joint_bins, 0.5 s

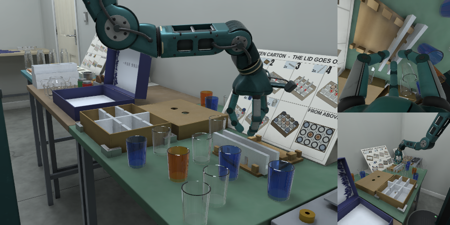R joints 40 20 73 20 -58 148, 465 -278 94, -1 0 -100, -97 23 1, 24, tips 0 -20 153, 18 10 152, -17 10 153. Torso joints 823. Base. Camera -238 -671 363, 69 67 -28, 70 -72 0

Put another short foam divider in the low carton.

128 128 123 129 133 126 41 128 128 128 128 128 128 128 128 128 128 128 128 128
